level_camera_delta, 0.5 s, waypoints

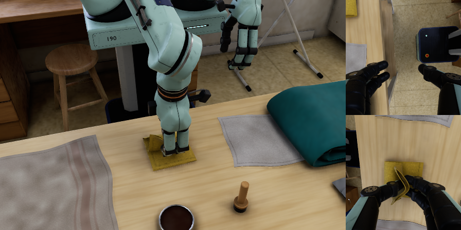R -10 593 559, -4 99 15, 27 15 -95, 0, tips 0 -10 175, 15 9 176, -15 9 176. L 166 528 844, -18 98 -5, -27 0 96, 71, tips 0 48 177, 15 -46 178, -15 -46 178. Camera 630, 0 67 74, 100 0 0

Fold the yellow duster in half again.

R502500490489500497533t500480502i500519502m500520503 L500500500500500500501t500500500i500500500m500500500
